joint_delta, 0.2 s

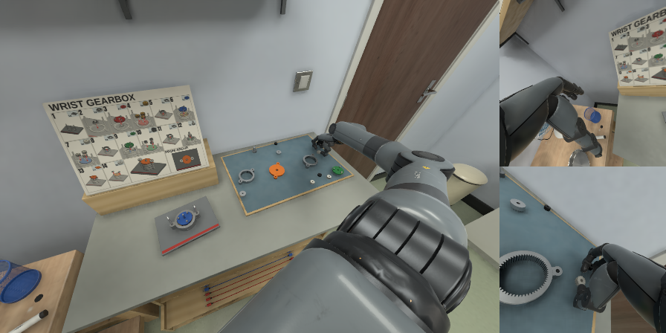R joints -5 77 -7 59 99 -34 -21, 433 -768 17, 6 -3 -100, 95 -31 7, 13, tips 17 25 108, 26 67 109, 6 44 75, -13 40 67. L joints 89 87 -48 111 -96 103 -115, 480 217 432, 0 0 -100, -92 -40 0, 96, tips 17 13 122, 29 -106 123, 6 -107 125, -18 -107 121. Torso joints 724. Base. Head -38 45. Camera 114 -51 601, 55 -44 -71, -62 -78 0

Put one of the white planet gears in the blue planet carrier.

R508490496490496502491499t500500500i500500500m500500500r500500500 L500501500500500500500500 B500500500
